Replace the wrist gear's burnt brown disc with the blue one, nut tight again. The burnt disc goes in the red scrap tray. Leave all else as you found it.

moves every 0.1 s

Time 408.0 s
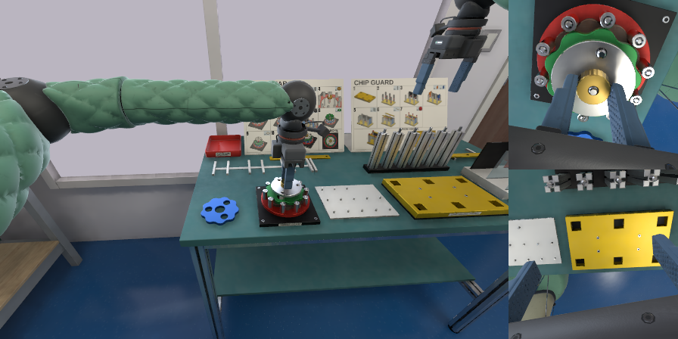C533 R619535400500600500597500523110e668499285 L517587367499600500515500401031e394530343

L500499499500449499500
L499499499500448499500
L499499500500448500500e505490499
L499499500500448500500
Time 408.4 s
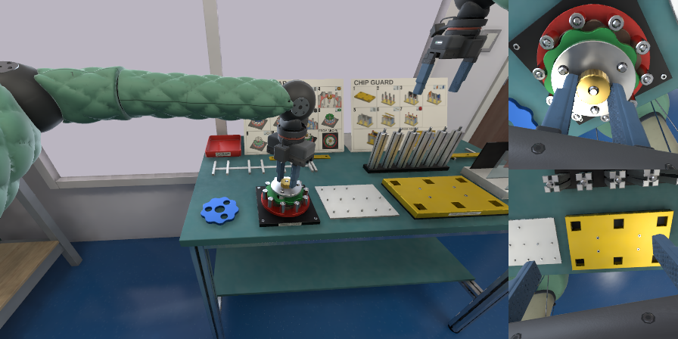C533 R619535400500600500597500523110e668499285 L517587367499600499580500440031e394524341

L500499500500448500500e506486498
L499499500501449500500
L499499500501447500500
L499498500501448500500e506485497
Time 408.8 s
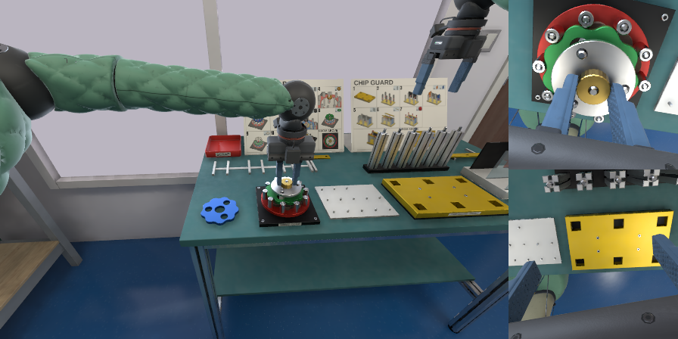C533 R619536400500600500597500523110e668499285 L517587367500600499600500503031e395517340

L499498500500448500500
L499498500500448500500e508483496
L499499500501449500500
L499499500501448500500e510481495
